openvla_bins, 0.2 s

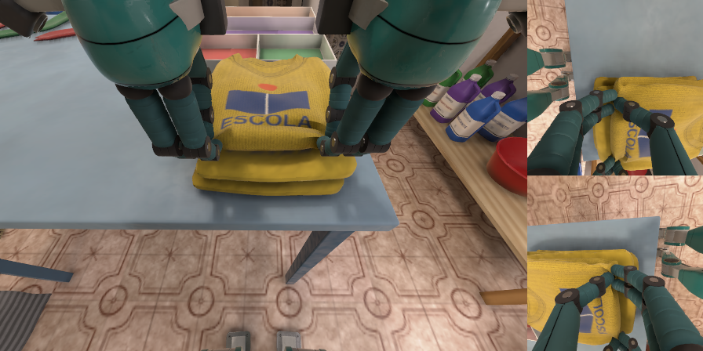R 77 -41 201, 1 45 89, -1 89 -45, 0, tips 0 -10 145, 12 2 147, -12 2 146. L -64 -41 202, 0 45 89, 1 -89 45, 0, tips 0 7 143, 12 -5 145, -12 -8 145. Base. Head 0 54. Camera 208, 0 -58 -81

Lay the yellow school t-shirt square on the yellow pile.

128 131 126 128 128 128 0 128 128 128 128 128 128 128 128 128 128 130 126 128 128 128 0 128 128 128 128 128 128 128 129 128 128 128 128 128 128
